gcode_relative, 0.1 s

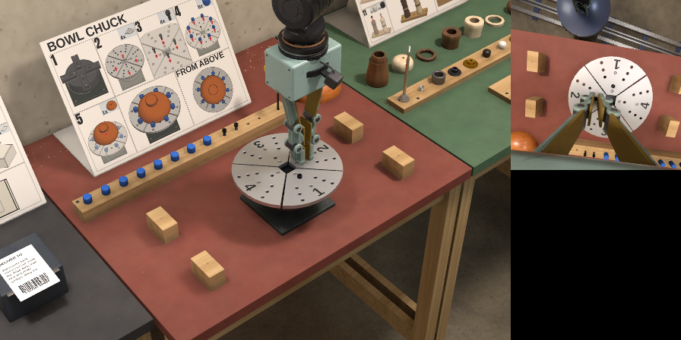R 583 308 120, 0 0 -100, -18 98 0, 9. Camera -531 977 1192, 67 -34 -65, -47 -88 -3

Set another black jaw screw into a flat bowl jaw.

G91 G1 X0.1 Y-0.2 Z0.0 A0.0 B-0.2 C-8.9 S7.8
